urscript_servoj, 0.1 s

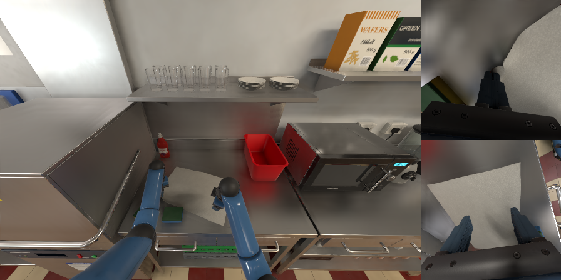R joints -23 15 116 0 -110 -47, 516 -32 127, 34 14 -93, -89 37 -27, 70. L joints 7 34 68 -6 -104 -161, 617 303 22, -5 10 -99, 45 -89 -11, 2. Torso joints 730. Camera 118 1 774, 82 1 -58, 1 -100 0
servoj([-0.3966, 0.2573, 2.0330, 0.0018, -1.9174, -0.8177]) # right
rq_move(64) # right
servoj([0.1187, 0.5927, 1.1874, -0.1052, -1.8161, -2.8156]) # left
rq_move(249) # left
set_torso([0.730])

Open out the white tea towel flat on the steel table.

servoj([-0.3954, 0.2571, 2.0329, 0.0025, -1.9170, -0.8184]) # right
servoj([0.1235, 0.5923, 1.1875, -0.1029, -1.8178, -2.8206]) # left
rq_move(208) # left
